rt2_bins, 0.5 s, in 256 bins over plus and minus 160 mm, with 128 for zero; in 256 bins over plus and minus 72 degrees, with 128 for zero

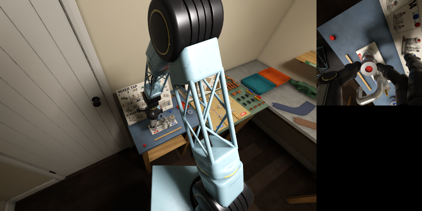R 517 245 121, 5 -1 -100, 100 -3 5, 34, tips 0 -31 175, 30 97 176, 0 26 177, -30 98 175. Base. Camera 17 205 906, 64 1 -77, 1 -100 0

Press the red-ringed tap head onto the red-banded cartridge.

0 128 127 121 128 128 128 223 128 128 128 128 128 128 128 128 128 128 128 128 128 128 128
